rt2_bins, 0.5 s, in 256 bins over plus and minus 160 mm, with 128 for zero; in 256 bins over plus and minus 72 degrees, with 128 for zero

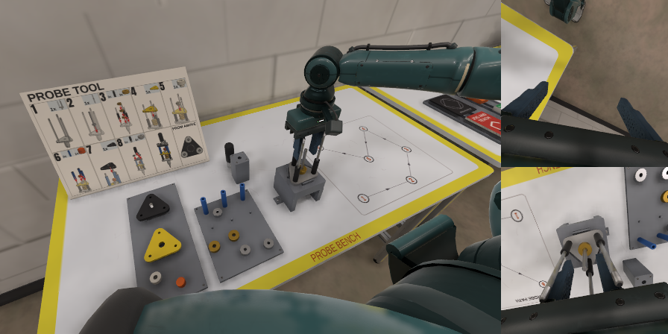R 431 -346 967, 0 0 -100, 1 100 0, 36. L 278 360 967, 0 -1 -100, -29 96 0, 110. Base. Head -26 46. Camera 102 -35 1355, 63 -30 -72, -43 -90 0

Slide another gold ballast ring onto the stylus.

0 128 128 176 128 128 128 171 128 128 128 128 128 128 0 128 128 128 128 128
